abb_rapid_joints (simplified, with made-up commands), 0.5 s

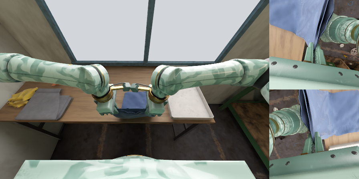R joints 85 32 -94 128 105 -93 35, 317 -57 1039, 1 18 -98, 100 0 1, 6. L joints 92 37 -101 130 105 -85 29, 319 86 1039, 0 -17 -98, -100 0 0, 6. Torso joints 423. Base. Head 0 52. Camera 115 0 1453, 62 0 -79, 0 -100 0
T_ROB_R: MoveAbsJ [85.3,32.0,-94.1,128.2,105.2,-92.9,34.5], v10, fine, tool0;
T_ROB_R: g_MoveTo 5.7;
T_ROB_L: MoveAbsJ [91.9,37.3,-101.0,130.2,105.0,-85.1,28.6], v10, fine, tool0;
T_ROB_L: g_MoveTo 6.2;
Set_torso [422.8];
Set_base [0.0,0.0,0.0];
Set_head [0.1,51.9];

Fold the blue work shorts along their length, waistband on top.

T_ROB_R: MoveAbsJ [92.3,32.4,-91.7,129.8,114.4,-94.4,35.8], v100, fine, tool0;
T_ROB_R: g_MoveTo 4.6;
T_ROB_L: MoveAbsJ [98.4,37.9,-98.5,131.7,113.8,-87.1,29.3], v100, fine, tool0;
